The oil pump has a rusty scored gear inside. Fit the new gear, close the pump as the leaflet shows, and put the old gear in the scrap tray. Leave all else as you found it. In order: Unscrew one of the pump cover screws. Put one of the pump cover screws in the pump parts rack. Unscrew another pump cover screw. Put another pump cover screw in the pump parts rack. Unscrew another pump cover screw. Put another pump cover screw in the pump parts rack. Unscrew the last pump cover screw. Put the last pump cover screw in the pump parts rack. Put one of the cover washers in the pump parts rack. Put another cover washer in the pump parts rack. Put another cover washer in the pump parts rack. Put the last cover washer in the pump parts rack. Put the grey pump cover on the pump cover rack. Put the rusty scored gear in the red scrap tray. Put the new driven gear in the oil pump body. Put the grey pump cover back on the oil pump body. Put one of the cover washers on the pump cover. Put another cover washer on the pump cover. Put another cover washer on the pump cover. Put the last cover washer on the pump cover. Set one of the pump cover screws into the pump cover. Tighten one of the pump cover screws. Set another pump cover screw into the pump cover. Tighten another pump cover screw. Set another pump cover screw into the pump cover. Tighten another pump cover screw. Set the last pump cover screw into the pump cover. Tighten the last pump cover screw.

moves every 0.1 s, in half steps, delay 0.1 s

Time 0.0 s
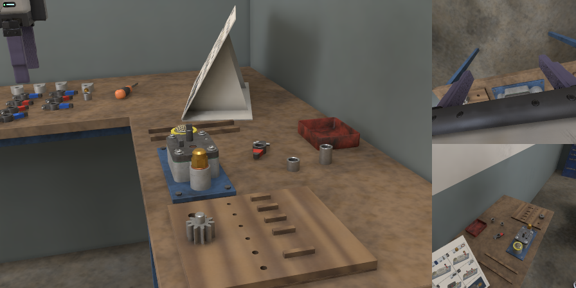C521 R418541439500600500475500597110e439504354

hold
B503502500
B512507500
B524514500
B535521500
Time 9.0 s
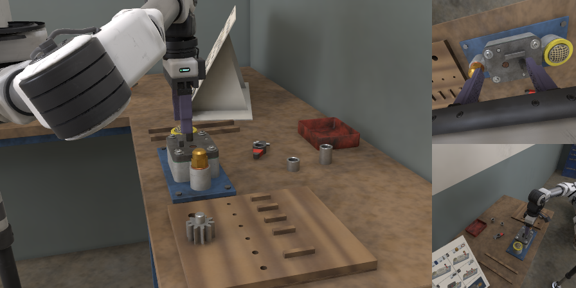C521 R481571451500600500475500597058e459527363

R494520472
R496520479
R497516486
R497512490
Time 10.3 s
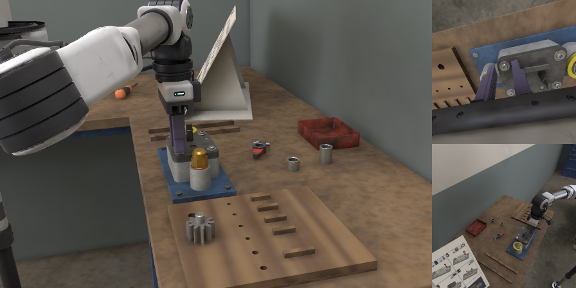C521 R479578444500600500475500597026e453531359

R500508500
R500506500
hold
hold
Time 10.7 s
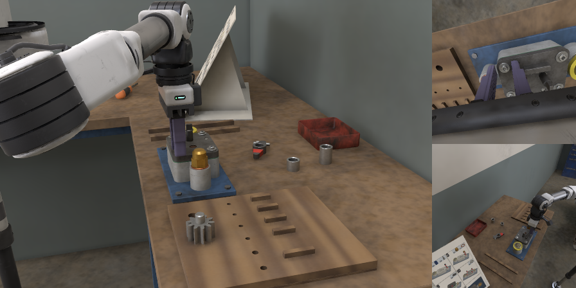C521 R480580444500600500475500597026e453531359

R500500500
hold
R500500500500500500493
hold
R499500502
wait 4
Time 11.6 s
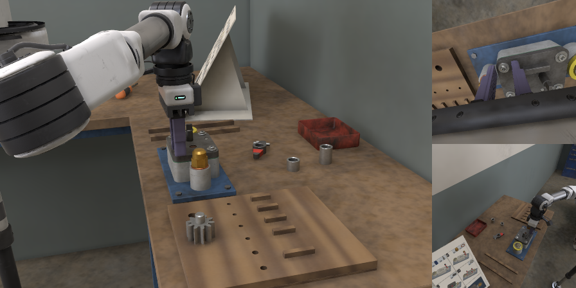C521 R480580445500600500475500597026e454531359

R500500500500502500493
hold
R500500500500500500496
hold
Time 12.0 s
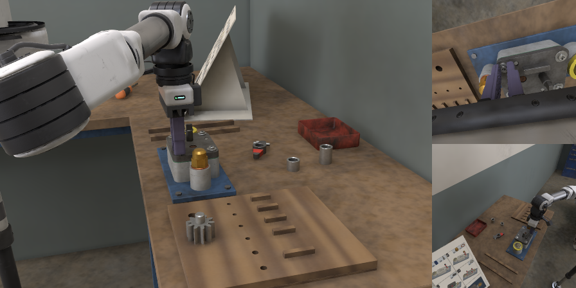C521 R480580445500600499475501597010e453531359

hold
R500500500
R498498499500500500496
hold
R498496499
hold
R498494499
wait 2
R500496500500498500500
R500498500500494500500
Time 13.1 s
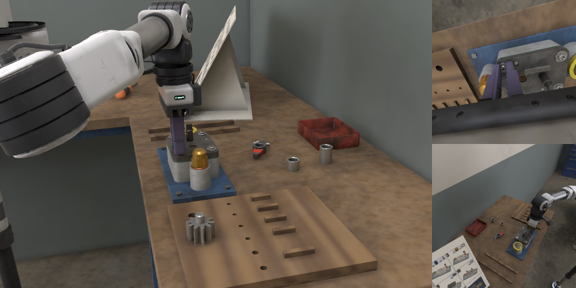C521 R480580445500600500475500597010e453531359

R500498500500482500500
R500496500500470500500
R498498499500462500500
R498498499500460500500
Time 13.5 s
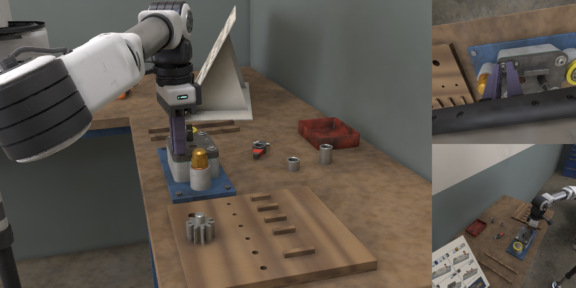C521 R480580445500600500460500592010e454534359

R500498500500460500500
R500498500500460500500
R500498500500458500500
R500498500500458500500
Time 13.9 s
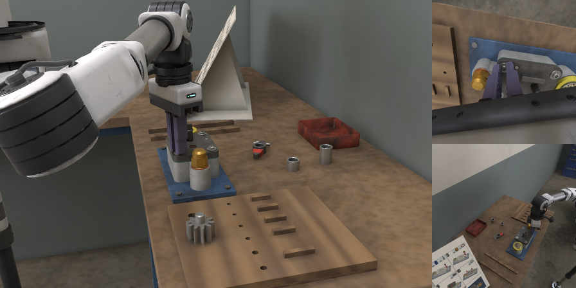C521 R480580445500600500435500576010e455538359

R500498500500460500500
R500498500500460500500
R500500500500464500500
R500500500500472500500
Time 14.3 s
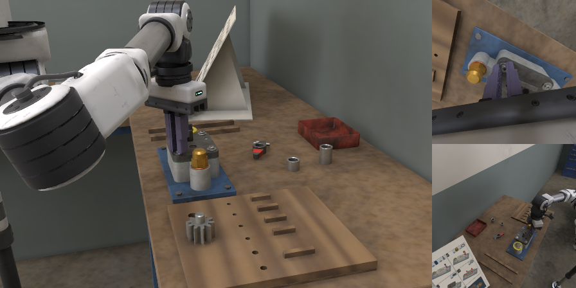C521 R480579445500600500417500556009e456541359

R500500500500484500500
hold
hold
R500498500
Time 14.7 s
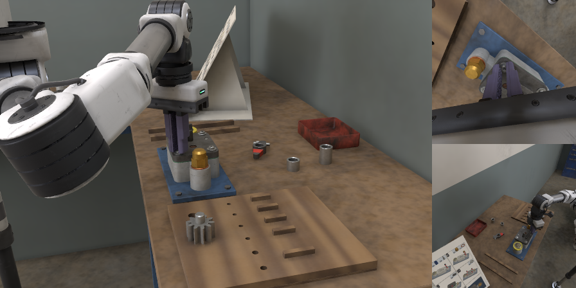C521 R480579445500600500411500545009e457543360

R500496500
R500496500
R500498500500500500497
R500498500
hold
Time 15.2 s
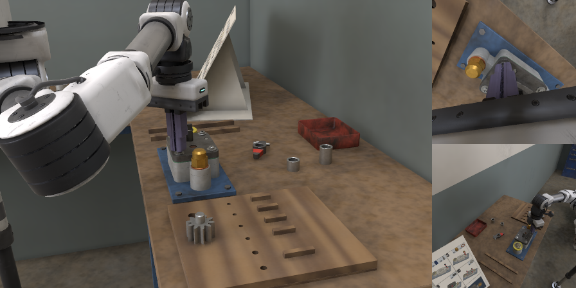C521 R480579445500600500411500545002e457542360

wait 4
R500500500500500500522
hold
hold
hold
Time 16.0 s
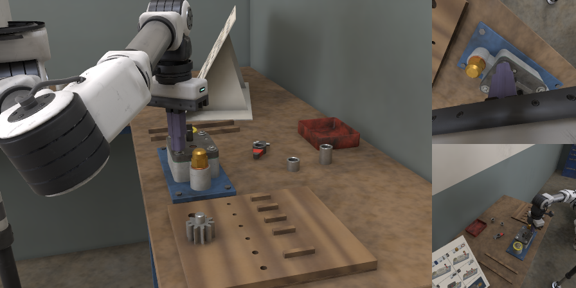C521 R480579445500600500411500545006e457542360

hold
hold
R500500500500506500500
R500500500500518500500
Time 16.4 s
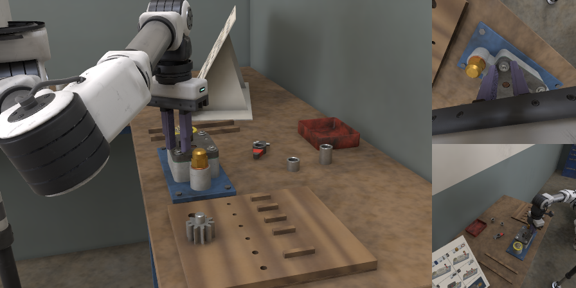C521 R480579445500600500411500545022e457542360

R500500500500528500500
R500500500500534500500
R499500502500538500500e494476500
R499500502500542500500e492474499
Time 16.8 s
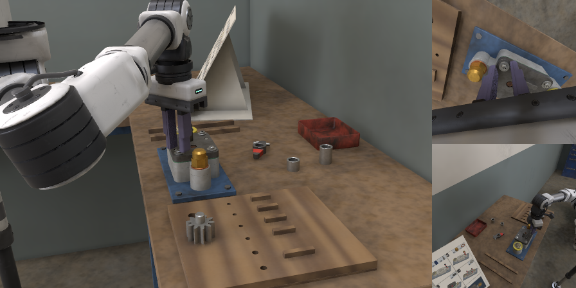C521 R480579445500600500422500563022e456540359

R500500500500542500500
R501500498500540500500
R501500498500540500500
R500500500500540500500
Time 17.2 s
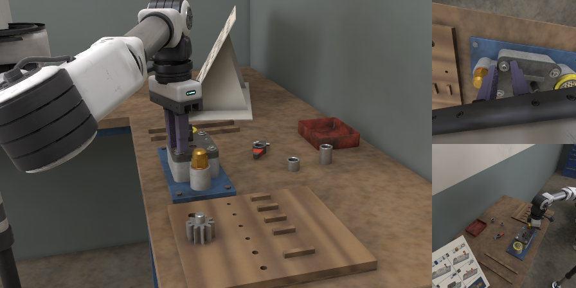C521 R480579444500600500445501583022e455535359

R499500502500540500500
R498498499500540500500
R498500499502532501500
R500500500
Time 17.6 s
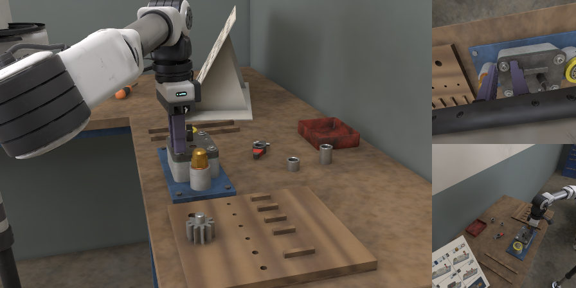C521 R479578444500600500471500596022e453532359

R500500500500504500500
hold
hold
E507499
E527497
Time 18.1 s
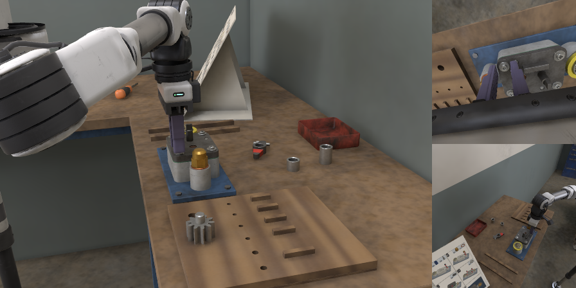C521 R479578444500600500475500597022e453531359

E557493
E590490
E620486
E641484
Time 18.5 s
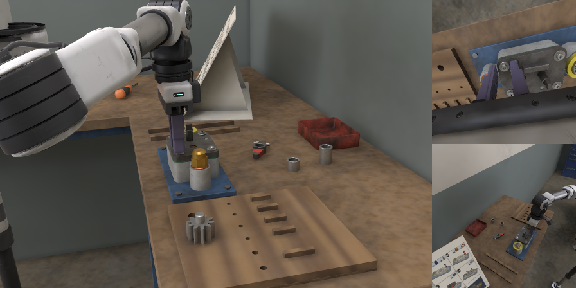C521 R479578444500600500475500597022e453531359

E651482
E650483
E637484
E614487
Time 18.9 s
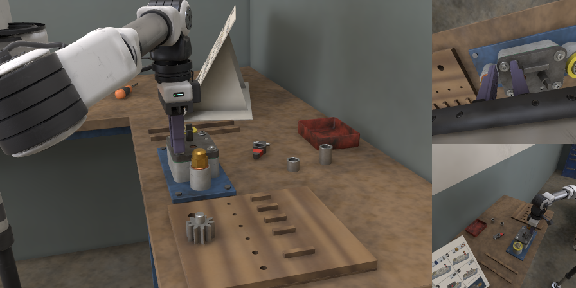C521 R479578444500600500475500597022e453531359

E582490
E547495
hold
hold
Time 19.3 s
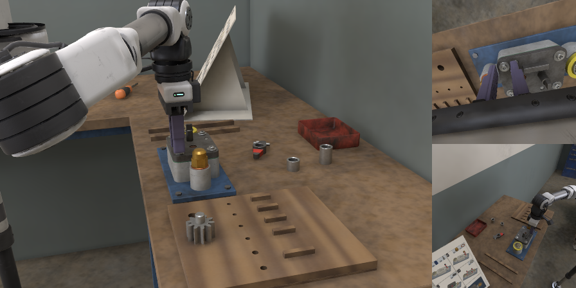C521 R479578444500600500475500597022e453531359

hold
hold
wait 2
E496500
E477503
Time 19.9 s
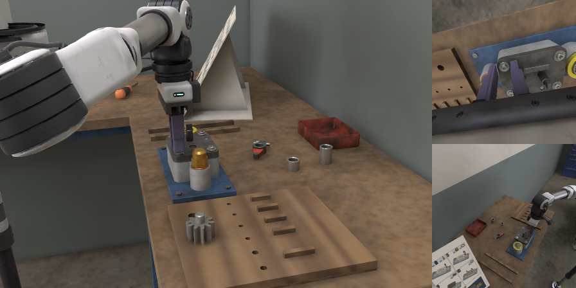C521 R479578444500600500475500597022e453531359

E446507
E412512
E387515
E377517
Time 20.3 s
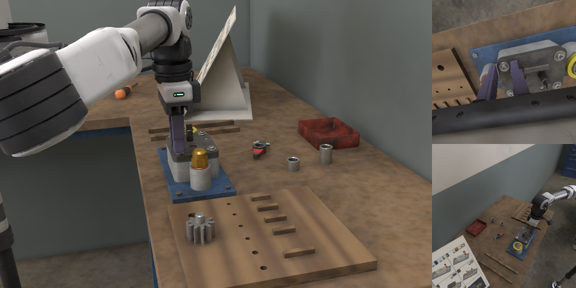C521 R479578444500600500475500597022e453531359

E386515
E412512
E447507
hold
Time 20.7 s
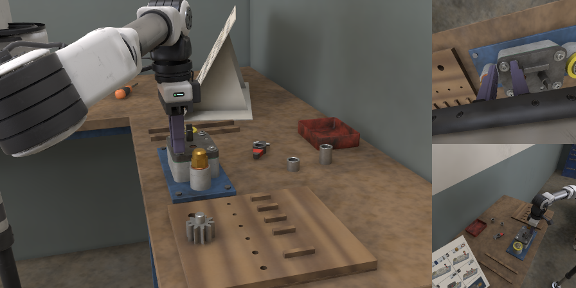C521 R479578444500600500475500597022e453531359

hold
hold
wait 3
E496501
E476504
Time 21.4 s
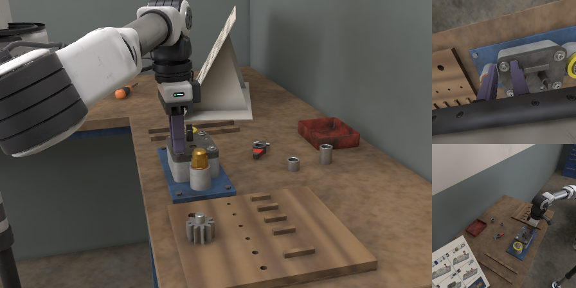C521 R479578444500600500475500597022e453531359

E445509
E413514
E394518
E394518
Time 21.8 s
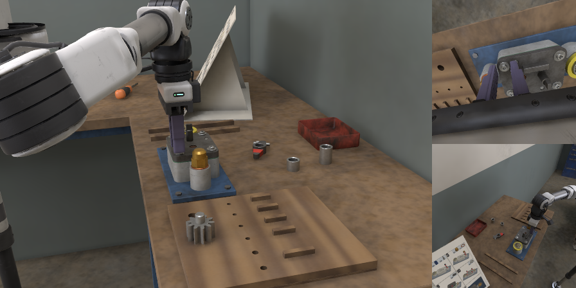C521 R479578444500600500475500597022e453531359

E414514
hold
hold
hold
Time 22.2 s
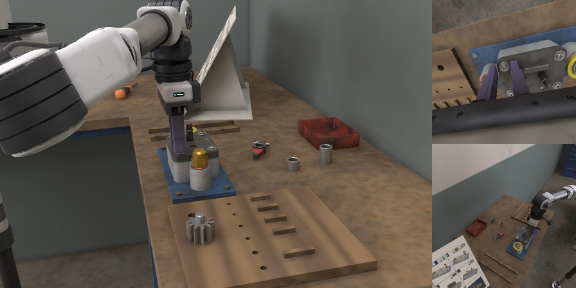C521 R479578444500600500475500597022e453531359

hold
hold
hold
hold
R500500500500506500500
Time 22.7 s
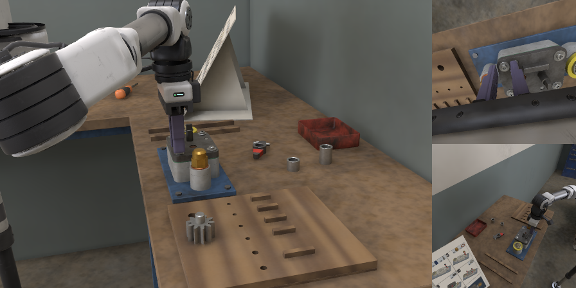C521 R479578444500600500475500597022e453531359

R500500500500512500500
R501502498500518500500
R502502501500524500500
R502502501500530500500
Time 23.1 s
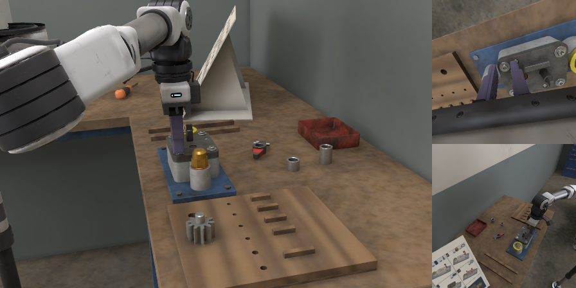C521 R479579444500600500485500599022e452530359

R501502502500534500500
R500504500500536500500
R500504500500536500500
R500504500500536500500e492478500
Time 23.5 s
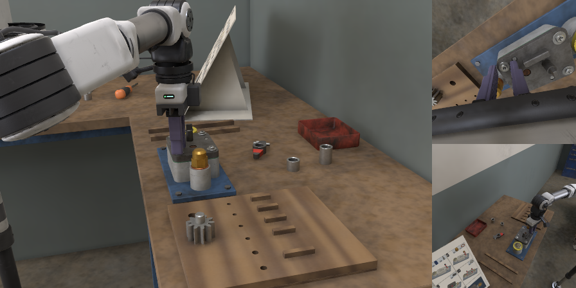C521 R479579444500600500513500599022e451526359

R498502499500536500500
R498502501500534500500
R500504500500528500500
R502502501500520500500
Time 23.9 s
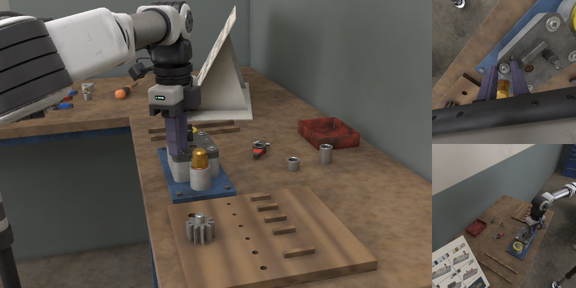C521 R479580445500600499535501594022e450523359

R502502501502514501500
R500500500502508501500
hold
R500500500
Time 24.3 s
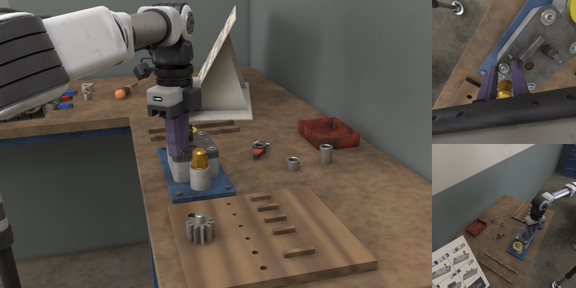C521 R479580444500600500543500590022e449522359

hold
R500500500500500500478
hold
hold
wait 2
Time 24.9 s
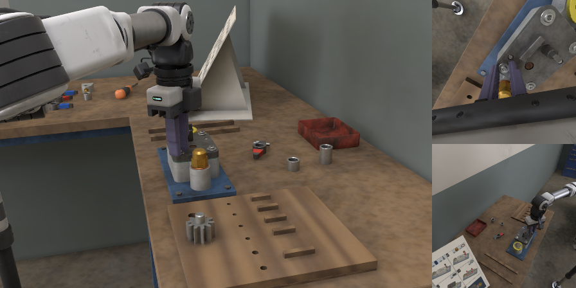C521 R479580445500600500543500590010e449522359

hold
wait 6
R500502500498496499500
R500502500498490499500
R500502500500488500500
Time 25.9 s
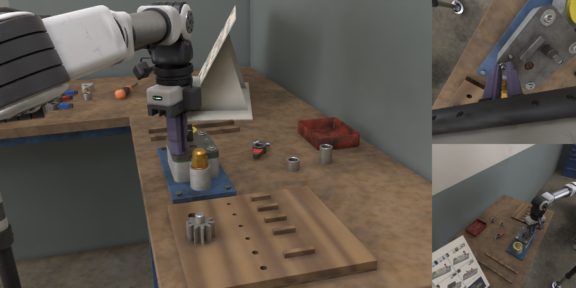C521 R479580445500600500542500591010e450522359

R498502499500488500500
R500502500500488500500
R501502498500490500500
R501502498500494500500
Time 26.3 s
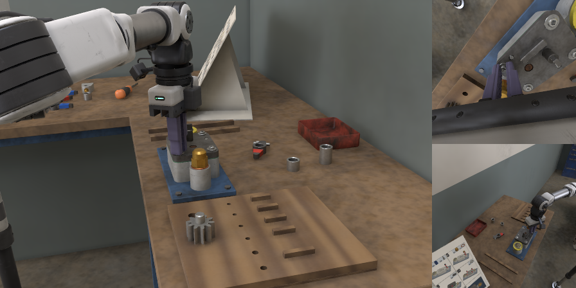C521 R479580445500600500534500594010e450523359

hold
hold
R500502500500490500500
R500502500500482500500
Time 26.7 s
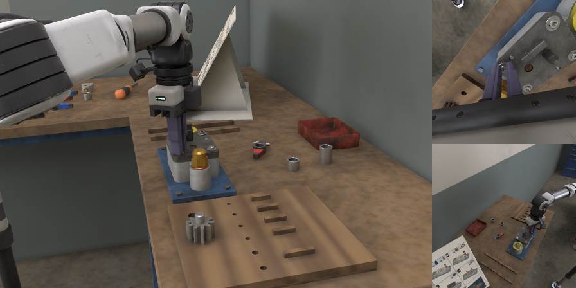C521 R479580445500600500532500595010e450523359

R498502499499474502500
R498502499499468502500
R500502500500466500500
R500502500500464500500
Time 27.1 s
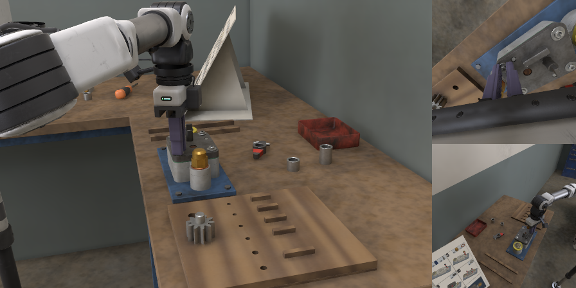C521 R479580445500600500512500599010e451526359

R500502500500464500500
R500500500500464500500
R500500500500470500500
R500500500500476500500
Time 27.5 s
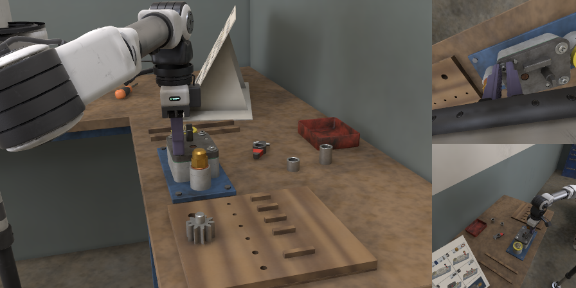C521 R479580445500600500487500599010e452530359

R500500500500482500500
R500502500500486500500
hold
hold
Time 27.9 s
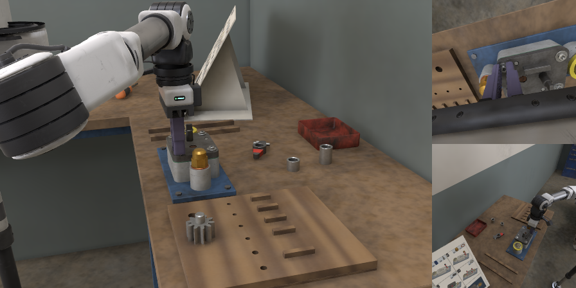C521 R480580445500600500475500597010e453532359

R500502500500488500500
R500502500500474500500
R500502500500456500500
R500502500500442500500e506518502
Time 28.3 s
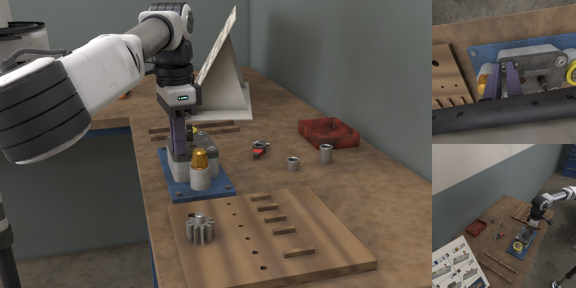C521 R480580445500600500463500593010e454533359

R500502500500434500500
R500500500500432500500
R500500500500436500500
R500500500500444500500
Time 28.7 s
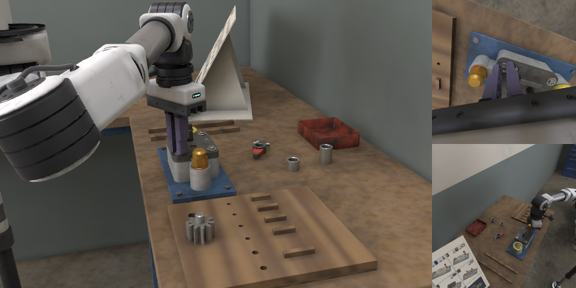C521 R480580445500600500424500565010e455538359

R500500500500460500500
R500500500500474500500
R500502500500486500500
hold
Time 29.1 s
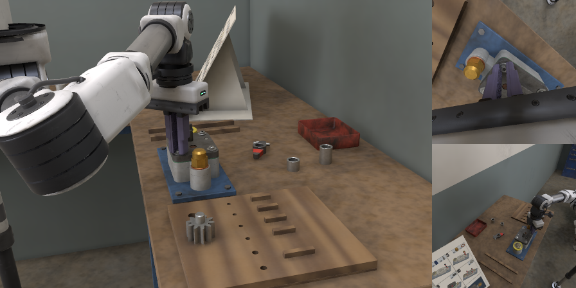C521 R480580445500600500410500543010e457542360

hold
R500500500
hold
R500498500
R500496500
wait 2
R500498500500500500514
R500502500500500500508
hold
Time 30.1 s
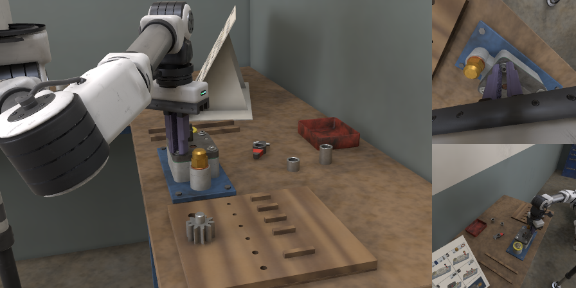C521 R480580445500600500409500542010e457542360

hold
hold
hold
hold
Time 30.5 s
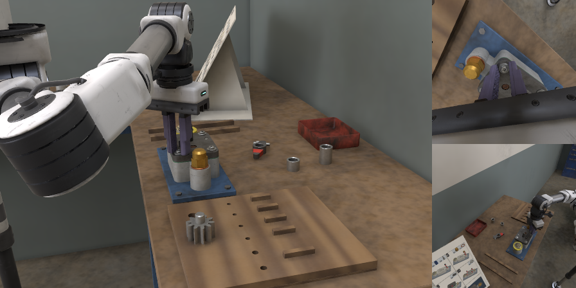C521 R480580445500600500409500542018e457542360

R500500500500504500500
R500500500500520500500
R500500500500540500500
R500500500500566500500
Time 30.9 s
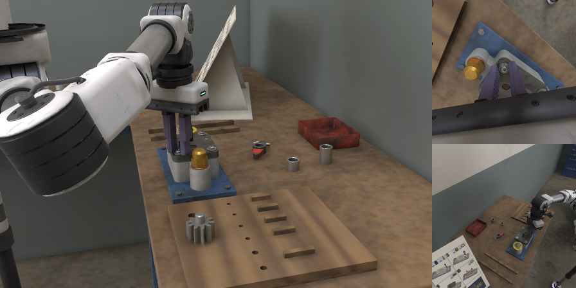C521 R480580445500600500414500551018e456541359

R500500500500584500500
R500500500500582500500e485458496
R500500500500572500500
R498500499500552500500
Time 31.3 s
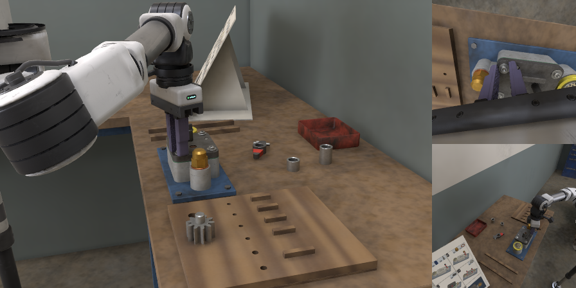C521 R480580445500600500454500589018e454533359

R500500500500534500500
R500500500500518500500
hold
hold
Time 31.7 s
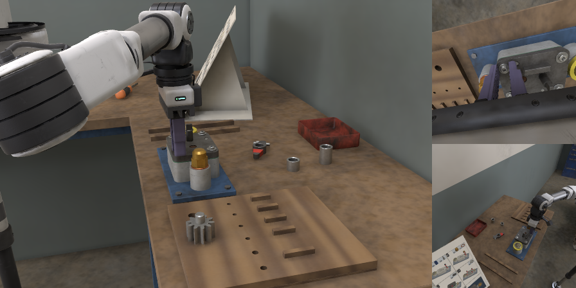C521 R480580445500600500475500597018e453531359

hold
hold
R500498500500510500500
R502496501500524500500
